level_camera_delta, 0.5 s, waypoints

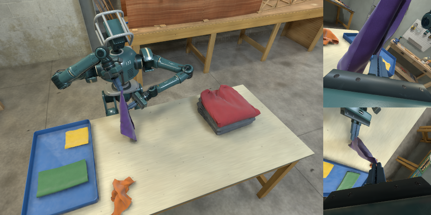R -230 679 843, 35 88 -32, 86 -43 -26, 2. L -220 890 900, -76 15 -63, -64 -32 70, 2. Base. Camera 1938, 0 70 71, 100 0 0

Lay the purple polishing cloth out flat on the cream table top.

R498506496505506497498 L540485500489523489498 B501499500
